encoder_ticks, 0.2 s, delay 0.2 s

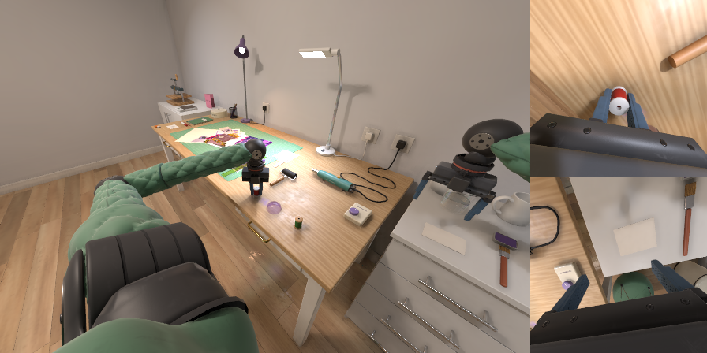R joints 88 26 -79 98 89 -100 72, 770 15 156, 0 0 -100, 0 -100 0, 110. L joints -22 72 25 127 77 -101 73, 500 562 19, 0 0 -100, 71 -71 0, 26. Torso joints 495. Camera 118 71 523, 55 62 -56, 75 -66 0
3048,2340,1147,3159,3062,911,2865,110,1798,2868,2332,3494,2927,897,2884,26,495

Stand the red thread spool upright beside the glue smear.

3048,2339,1147,3159,3062,911,2864,110,1800,2870,2327,3492,2927,900,2884,60,495
